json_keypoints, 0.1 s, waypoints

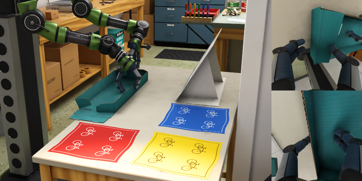R 541 -43 32, 25 0 -97, -97 -1 -25, 54, tips 0 -17 144, 12 54 146, -12 54 146. L 465 174 67, 0 -43 -90, 0 -90 43, 64, tips 0 42 145, 12 -40 146, -12 -40 147. Base. Camera 1119 -1645 621, -31 89 -34, 95 33 -1
{"right": {"points": [511.1, -43.3, 148.3, 576.5, -42.4, 41.1, 504.8, -43.3, 22.9], "thumb": [0.0, -17.2, 144.1], "index": [11.5, 53.7, 146.0], "middle": [-11.5, 53.9, 145.9]}, "left": {"points": [465.1, 225.6, 175.1, 464.7, 136.2, 84.6, 464.6, 212.4, 48.6], "thumb": [0.0, 41.6, 145.3], "index": [11.5, -39.8, 146.5], "middle": [-11.5, -39.9, 146.6]}, "base": [0.0, 0.0, 0.000]}

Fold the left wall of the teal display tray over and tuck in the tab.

{"right": {"points": [504.9, -45.6, 139.7, 565.9, -45.6, 32.3, 509.5, -45.7, 16.2], "thumb": [0.0, -9.7, 140.9], "index": [11.5, 55.1, 147.4], "middle": [-11.5, 55.2, 147.5]}, "left": {"points": [465.6, 222.0, 166.8, 465.3, 131.9, 76.7, 465.3, 209.7, 39.9], "thumb": [0.0, 43.8, 145.2], "index": [11.5, -40.0, 146.5], "middle": [-11.5, -40.6, 146.6]}, "base": [-0.2, 0.0, 0.000]}
